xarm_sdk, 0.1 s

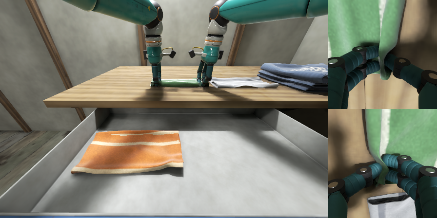R 673 -174 837, 11 4 -99, 99 0 11, 0, tips 0 -9 143, 12 8 145, -12 9 145. L 679 31 836, 11 -3 -99, -99 0 -11, 2, tips 0 10 142, 12 -9 144, -12 -9 144. Base. Head 0 30. Camera 191 0 980, 87 0 -50, 0 -100 0
right.set_servo_cartesian([673.4, -174.2, 837.0, 173.7, -2.4, 90.5])
right.set_gripper_position(2)
right.move_thumb(0.0, -8.9, 142.9)
right.move_index(11.5, 8.2, 144.8)
right.move_middle(-11.5, 8.7, 144.7)
left.set_servo_cartesian([679.3, 31.2, 835.6, -173.6, -1.9, -90.3])
left.set_gripper_position(14)
left.move_thumb(0.0, 10.0, 142.3)
left.move_index(11.5, -9.0, 144.3)
left.move_middle(-11.5, -9.3, 143.9)
base.move(0.0, 0.0, 0.0)
head.move(-0.1, 30.0)

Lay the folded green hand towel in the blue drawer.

right.set_servo_cartesian([675.0, -175.3, 845.5, 173.5, -2.1, 90.0])
right.move_thumb(0.0, -0.7, 139.5)
right.move_index(11.5, 0.2, 141.7)
right.move_middle(-11.5, 0.8, 141.7)
left.set_servo_cartesian([680.4, 32.7, 845.1, -173.4, -2.2, -89.8])
left.set_gripper_position(0)
left.move_thumb(0.0, 2.5, 139.2)
left.move_index(11.5, -3.7, 142.6)
left.move_middle(-11.5, -4.1, 142.2)
base.move(0.1, 0.0, 0.0)
head.move(-0.1, 30.1)
